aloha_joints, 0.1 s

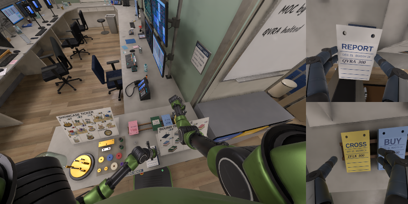R joints 1 25 53 -41 -85 -96, 564 -309 84, -21 -2 -98, -12 99 0, 97, tips 0 -57 145, 12 57 147, -12 57 147. L joints -50 -26 112 23 -51 137, 240 -3 93, 7 1 -100, 13 -99 0, 82, tips 0 49 145, 12 -50 147, -12 -50 147. Torso joints 843. Base. Camera 106 -7 989, 58 -5 -81, -9 -100 0
[-0.867, -0.461, 1.950, 0.396, -0.889, 2.389, 0.65, 0.000, 0.049, 0.145, 0.012, -0.050, 0.147, -0.012, -0.050, 0.147, 0.024, 0.436, 0.927, -0.722, -1.477, -1.678, 0.77, 0.000, -0.057, 0.145, 0.012, 0.057, 0.147, -0.012, 0.057, 0.147, 0.843, 0.000, 0.000, 0.000]

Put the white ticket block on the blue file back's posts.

[-0.855, -0.416, 1.918, 0.412, -0.914, 2.391, 0.53, 0.000, 0.025, 0.142, 0.012, -0.029, 0.145, -0.012, -0.030, 0.145, 0.024, 0.435, 0.931, -0.721, -1.479, -1.678, 0.77, 0.000, -0.057, 0.145, 0.012, 0.057, 0.146, -0.012, 0.057, 0.146, 0.843, 0.000, 0.000, 0.000]
